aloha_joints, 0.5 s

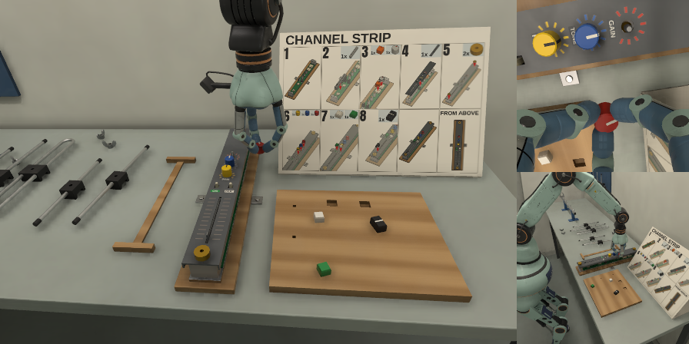R joints 0 31 97 0 44 23, 506 0 89, 0 0 -100, 92 -39 0, 12, tips 0 -11 145, 13 8 146, -13 8 145. Torso joints 280. Base. Camera -8 -226 404, 76 34 -56, 38 -92 -5
[-0.001, 0.538, 1.700, -0.003, 0.772, 0.402, 0.08, 0.000, -0.011, 0.145, 0.013, 0.008, 0.146, -0.013, 0.008, 0.145, 0.280, 0.000, 0.000, 0.000]

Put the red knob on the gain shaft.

[-0.107, 0.586, 1.630, -0.018, 0.797, 0.810, 0.11, 0.000, 0.010, 0.132, -0.017, -0.008, 0.123, 0.017, -0.008, 0.123, 0.280, 0.000, 0.000, 0.000]
